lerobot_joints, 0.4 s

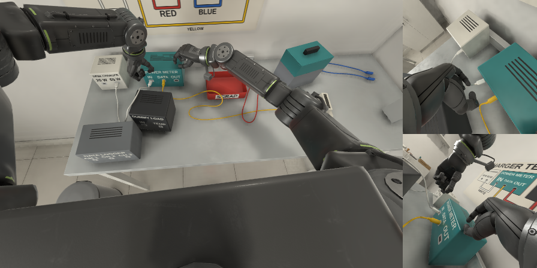R joints 54 21 -58 66 110 -29 -60, 646 20 111, 30 53 -79, 38 69 61, 0, tips 13 33 101, 13 53 105, 6 37 62, -8 34 56, -18 33 50. L joints 101 23 -122 76 93 -70 142, 607 141 109, 13 -43 -89, -8 -90 43, 7, tips 15 -25 90, 15 -54 91, 5 -36 63, -9 -33 56, -18 -33 50. Torso joints 731. Base. Head -7 64. Camera 110 -9 560, 43 -5 -90, -12 -99 0
{"right_j1.pos": 53.9, "right_j2.pos": 20.9, "right_j3.pos": -58.4, "right_j4.pos": 66.2, "right_j5.pos": 109.7, "right_j6.pos": -29.2, "right_j7.pos": -60.4, "right_grip.pos": 0, "right_thumb_x.pos": 13.1, "right_thumb_y.pos": 33.2, "right_thumb_z.pos": 100.7, "right_index_x.pos": 12.8, "right_index_y.pos": 52.9, "right_index_z.pos": 105.1, "right_middle_x.pos": 5.7, "right_middle_y.pos": 37.0, "right_middle_z.pos": 62.0, "right_ring_x.pos": -8.3, "right_ring_y.pos": 33.8, "right_ring_z.pos": 55.7, "right_little_x.pos": -18.2, "right_little_y.pos": 32.8, "right_little_z.pos": 50.5, "left_j1.pos": 101.2, "left_j2.pos": 23.1, "left_j3.pos": -121.7, "left_j4.pos": 76.1, "left_j5.pos": 93.0, "left_j6.pos": -69.8, "left_j7.pos": 142.0, "left_grip.pos": 9, "left_thumb_x.pos": 14.8, "left_thumb_y.pos": -25.1, "left_thumb_z.pos": 90.1, "left_index_x.pos": 14.7, "left_index_y.pos": -53.8, "left_index_z.pos": 91.2, "left_middle_x.pos": 5.4, "left_middle_y.pos": -36.1, "left_middle_z.pos": 62.6, "left_ring_x.pos": -8.6, "left_ring_y.pos": -33.4, "left_ring_z.pos": 55.7, "left_little_x.pos": -18.0, "left_little_y.pos": -33.1, "left_little_z.pos": 49.9, "t1.pos": 730.8, "forward.pos": 0.0, "left.pos": 0.0, "turn_left.pos": 0.0, "pan.pos": -6.9, "tilt.pos": 64.2}

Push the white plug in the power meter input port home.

{"right_j1.pos": 52.9, "right_j2.pos": 19.5, "right_j3.pos": -57.7, "right_j4.pos": 63.7, "right_j5.pos": 110.4, "right_j6.pos": -29.7, "right_j7.pos": -63.2, "right_grip.pos": 49, "right_thumb_x.pos": 10.2, "right_thumb_y.pos": -7.3, "right_thumb_z.pos": 103.0, "right_index_x.pos": 12.6, "right_index_y.pos": 53.3, "right_index_z.pos": 105.2, "right_middle_x.pos": 5.7, "right_middle_y.pos": 37.0, "right_middle_z.pos": 62.0, "right_ring_x.pos": -8.3, "right_ring_y.pos": 33.8, "right_ring_z.pos": 55.6, "right_little_x.pos": -18.1, "right_little_y.pos": 32.8, "right_little_z.pos": 50.6, "left_j1.pos": 93.1, "left_j2.pos": 32.5, "left_j3.pos": -116.5, "left_j4.pos": 72.1, "left_j5.pos": 98.4, "left_j6.pos": -60.4, "left_j7.pos": 125.9, "left_grip.pos": 9, "left_thumb_x.pos": 14.8, "left_thumb_y.pos": -25.1, "left_thumb_z.pos": 90.1, "left_index_x.pos": 14.7, "left_index_y.pos": -53.5, "left_index_z.pos": 91.2, "left_middle_x.pos": 5.4, "left_middle_y.pos": -36.2, "left_middle_z.pos": 62.8, "left_ring_x.pos": -8.6, "left_ring_y.pos": -33.4, "left_ring_z.pos": 55.3, "left_little_x.pos": -17.4, "left_little_y.pos": -33.4, "left_little_z.pos": 49.3, "t1.pos": 729.7, "forward.pos": 0.0, "left.pos": 0.0, "turn_left.pos": 0.0, "pan.pos": -6.9, "tilt.pos": 64.2}
